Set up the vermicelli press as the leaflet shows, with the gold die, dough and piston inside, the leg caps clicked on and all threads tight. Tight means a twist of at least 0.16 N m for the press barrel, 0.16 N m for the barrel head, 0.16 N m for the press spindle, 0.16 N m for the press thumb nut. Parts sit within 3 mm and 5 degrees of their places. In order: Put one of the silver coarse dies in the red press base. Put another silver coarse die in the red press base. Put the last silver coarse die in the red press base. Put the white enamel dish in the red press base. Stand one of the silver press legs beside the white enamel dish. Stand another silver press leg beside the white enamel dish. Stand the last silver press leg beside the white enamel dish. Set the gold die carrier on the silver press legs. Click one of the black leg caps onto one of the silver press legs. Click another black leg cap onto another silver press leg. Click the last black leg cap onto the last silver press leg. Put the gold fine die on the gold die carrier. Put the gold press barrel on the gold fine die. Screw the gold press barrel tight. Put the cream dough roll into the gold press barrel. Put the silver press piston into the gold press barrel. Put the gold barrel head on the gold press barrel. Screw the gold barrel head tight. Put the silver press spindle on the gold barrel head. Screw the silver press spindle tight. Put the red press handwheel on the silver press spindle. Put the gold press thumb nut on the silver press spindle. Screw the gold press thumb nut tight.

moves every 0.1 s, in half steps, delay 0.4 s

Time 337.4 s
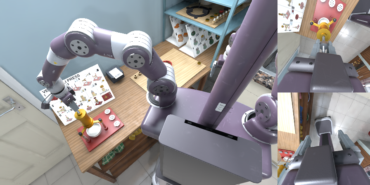C553 R598664391500600500590500457094e597548354 L398659353500600499564499423027e453560350

hold
hold
L502498498498498500515
L502498498500498500513
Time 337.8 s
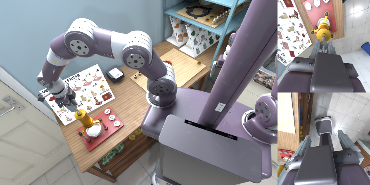C553 R598664391500600500590500457094e597548354 L398659353500600499514499401027e453560350

L502498500500500500500
hold
L502498498498494500500
L502498498500456502500
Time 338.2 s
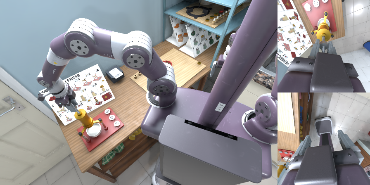C553 R598664391500600500590500457094e597548354 L398659353501600499513499401042e453560350

L502498500500418502500
L502498498500400500500
L502498498500396500500
L502498500500398502500
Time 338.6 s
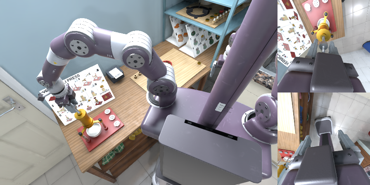C553 R598664391500600500590500457094e597548354 L398659353500600499527499404040e453560350

L502498500500398502500
L502498500500398502500
L502498498500398502500
L502498498500398502500
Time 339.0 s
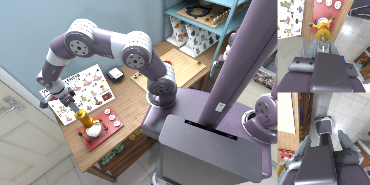C553 R598664391500600501590500457094e597548354 L398659353501600499581498442040e453560350

L502498498502396500500
L502498500502396500500
L502498500500398502500
L502498500500398502500
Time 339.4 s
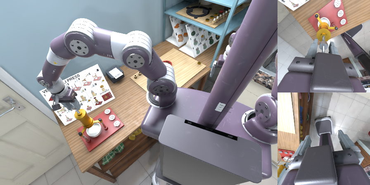C553 R598664391500600501590500457094e597548354 L398659353500600499597500525040e453560350

L502498498500398500500
L502498498500398500500
L502498498500398502500
L502498500502398502500
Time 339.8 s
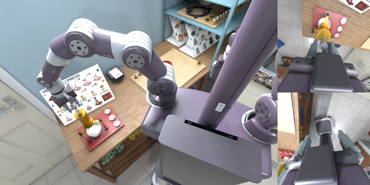C553 R598664391500600501590500457094e597548354 L398659353500600499551501586040e453560350

L502498500502398502500
L502498498500396502500
L504498498500398500500
L504498500500398500500
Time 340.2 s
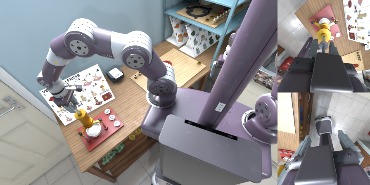C553 R598664391500600501590500457094e597548354 L398659353500600499485501599040e453560350

L502498500500398502500
L500498498500398502500
L502498498502396502500
L502498498500396502500
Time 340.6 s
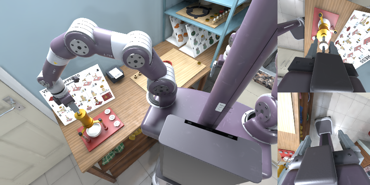C553 R598664391500600501590500457094e597548354 L398659353500600499420501559040e453560350

L502498498500398502500
L502498500500398502500
L502498500500398502500
L502498500500398502500
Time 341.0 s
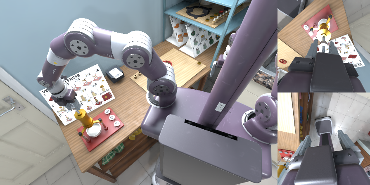C553 R598664391500600500590500457094e597548354 L398659353500600499401500485040e453560350

L502498498500404502500
L502498498500440502500
hold
hold
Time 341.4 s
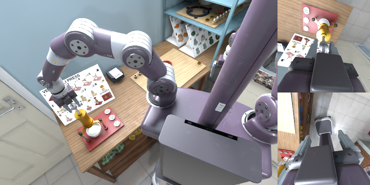C553 R598664391500600501590500457094e597548354 L398659353500600498440499420040e453560350

L502498500500500500475
hold
hold
hold
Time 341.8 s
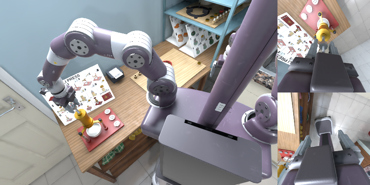C553 R598664391500600501590500457094e597548354 L398659353500600498473498404040e453560350

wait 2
L502498498500544498500
L502498498500588498500
L502498498500602498500
L502498498500602498500
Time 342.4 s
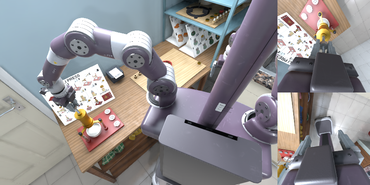C553 R598664391500600501590500457094e597548354 L398659353500600498473498404027e453560350

L502498498500604498500
L502498500500604498500
L502498500500602498500
L504498498500602498500
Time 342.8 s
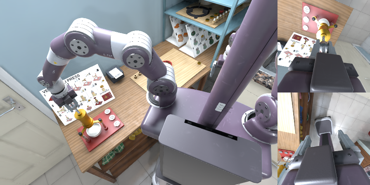C553 R598664391500600500590500457094e597548354 L398659353500600498411499454027e453560350

L504498498500604498500
L502498498500602498500
L502498498498602498500
L504498500498604498500
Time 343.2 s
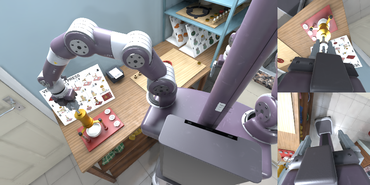C553 R598664391500600501590500457094e597548354 L398660353499600499402499520027e454560350

L504498500498604498500
L502498498498602498500
L502498498498602498500
L504498498498602498500
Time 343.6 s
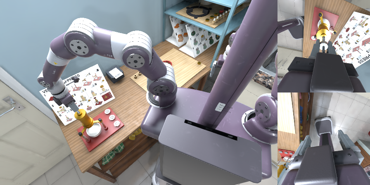C553 R598664391500600500590500457094e597548354 L398660353499600500454500589027e454560350

L504498498498604498500
L502498498498604498500
L502498498498602500500
L504498498498602500500
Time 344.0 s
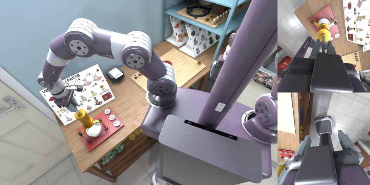C553 R598664391500600500590500457094e597548354 L398660353500600500529500596027e453560349

L504498498498604498500
L502498498498604498500
L502498498498602500500
L504498498500602500500
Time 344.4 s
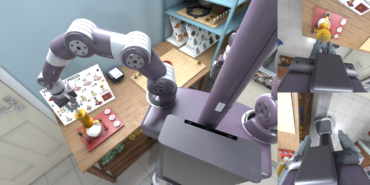C553 R598664391500600500590500457094e597548354 L398660353500600500588500547027e453560349

L504498498500604498500
L502498498498604498500
L502498498498602498500
L502498498498602498500
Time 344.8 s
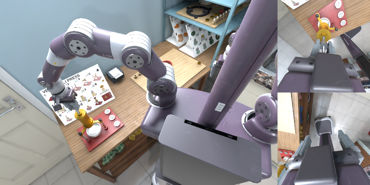C553 R598664391500600500590500457094e597548354 L398660353500600499596500471027e453560350

L504498498498602498500
L504498498498596498500
L502498498498560498500
hold
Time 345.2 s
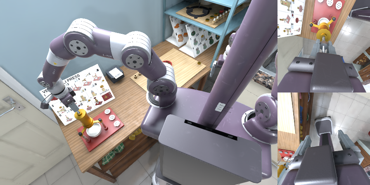C553 R598664391500600500590500457094e597548354 L398660353500600499547499412027e453560350

hold
hold
L502498498500500500500
L502498498500500500514
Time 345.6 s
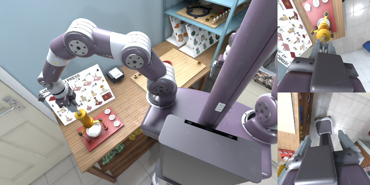C553 R598664391500600501590500457094e597548354 L398660353500600499512499401027e453560350

L502498498498500500513
hold
L502498500500500500500
L504498500500494500500
L504498498500458500500
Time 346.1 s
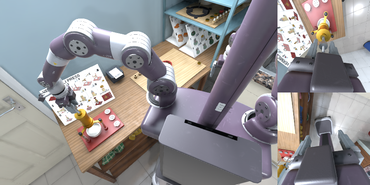C553 R598664391500600501590500457094e597548354 L398660353501600499513499401041e453560350

L502498498500422502500
L502498498500406502500
L502498500502404502500
L502498500502402502500
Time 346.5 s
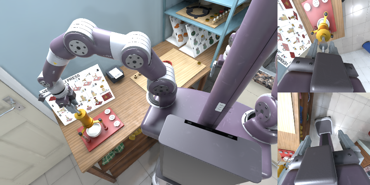C553 R598664391500600500590500457094e597548354 L398660353501600498533498406040e453560350

L502498500500402500500
L502498498500404500500
L502498498500404502500
L502498500500404502500
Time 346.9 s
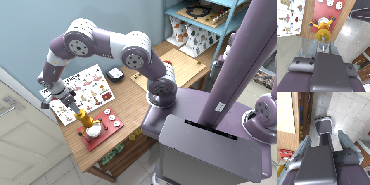C553 R598664391500600501590500457094e597548354 L398660353500600499588499453040e453560350

L502498500500404500500
L502498498500404500500
L502498498500402502500
L502498500500404502500
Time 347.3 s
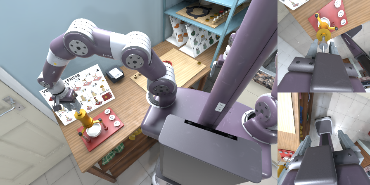C553 R598664391500600501590500457094e597548354 L398660353500600499599500515040e453560350

L502498500502404500500
L502498500502404500500
L502498498500404502500
L502498498500402502500
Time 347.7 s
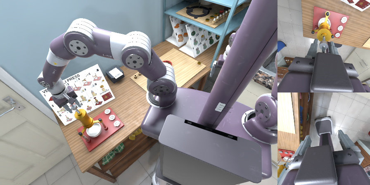C553 R598664391500600501590500457094e597548354 L398660353500600499563501578040e453560350

L502498500500410502500
L502498500500444500500
hold
L502498498
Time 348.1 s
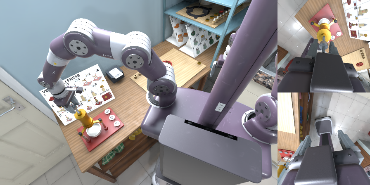C553 R598664391500600501590500457094e597548354 L398660353500600499485501599040e453560350

L502498498500500500475
hold
hold
hold
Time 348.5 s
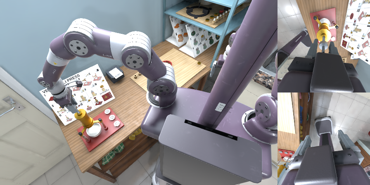C553 R598664391500600500590500457094e597548354 L398660353500600499469501595040e453560350

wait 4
L504498500
hold
hold
hold
L502498500500542500500
L502498500500584500500
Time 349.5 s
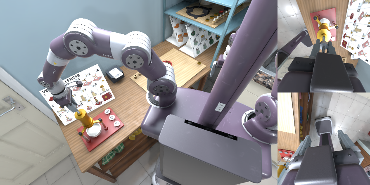C553 R598664391500600501590500457094e597548354 L398660353500600499469501595027e453560350

L504498498500598500500
L504500498500598498500
L502500500500600498500
L502502500500598498500
L502504498500598498500
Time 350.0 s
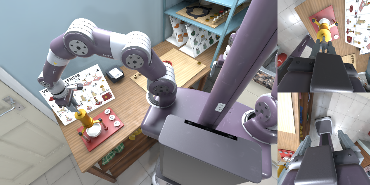C553 R598664391500600501590500457094e597548354 L398660353500600499509501600027e453560350

L504504498500598498500
L504506500500598498500
L504508500498598498500
L504510498498586498500
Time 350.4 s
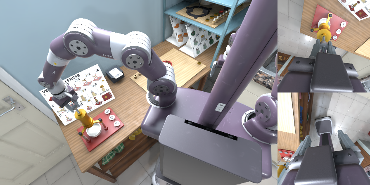C553 R598664391500600501590500457094e597548354 L398660353500600500581500559027e453560350

L502510498500572498500
L502510498500558498500
L504510498498546498500
L504510500498534498500
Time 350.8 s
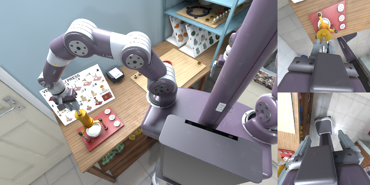C553 R598665391500600501590500457094e597549354 L398661353500600499600500499027e452561350

L504510500500524498500
L504510498500514500500
hold
hold
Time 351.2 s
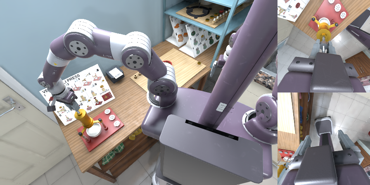C553 R598665391500600500590500457094e597549354 L398661353500600499591499460027e452561350

hold
L502510500500512498500
L502510500500520498500
L504508498500516498500
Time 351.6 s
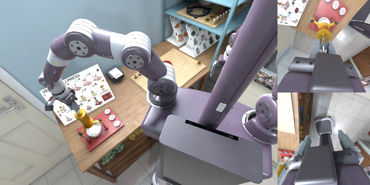C553 R598665391500600501590500457094e597549354 L398661353500600499588499452027e452561350

L504508498
hold
hold
L504502500500498500500
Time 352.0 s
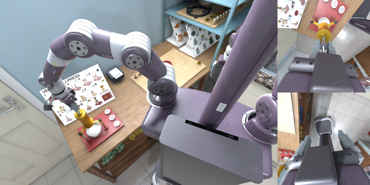C553 R598665391500600501590500457094e597549354 L398661353500600499583499444027e452561350

L504498500500498500515
L502496498500498498511
L502496498
L504496498500500500500
hold
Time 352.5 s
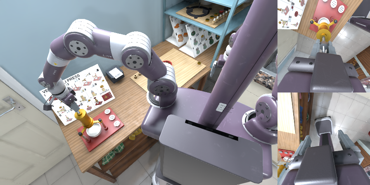C553 R598664391500600500590500457094e597549354 L398661353500600499583499444027e453561350

L502496500
hold
hold
hold
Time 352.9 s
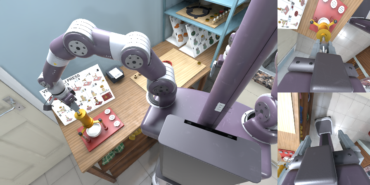C553 R598664391500600501590500457094e597548354 L398661353500600499583499445037e453560350

L502498498
L502494498
L502480498
L504466498
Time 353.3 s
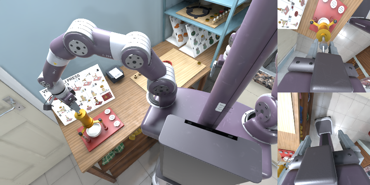C553 R598664391500600500590500457094e597548354 L398661353501600499583499444038e452561350

L504454498
L502448500
L506448503500496500500
L509454509500490500503
L522478522500482498500
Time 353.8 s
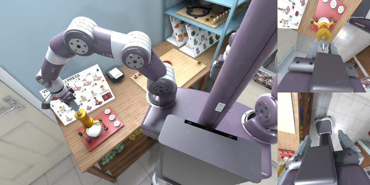C553 R598664391500600501590500457094e597548354 L398656353500600499583499444038e455557350

L533502534500474498493
L536518542500468500500
L538526542500464500500
L540532542502464500500
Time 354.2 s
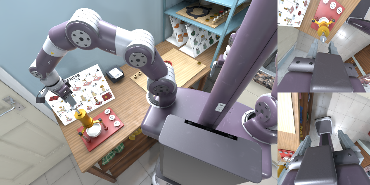C553 R598664391500600501590500457094e597548354 L400646355501600499587499451041e459553351

L538536540500464500496
L536536538496464500500
L534536536494466501500
L534536536492466501500
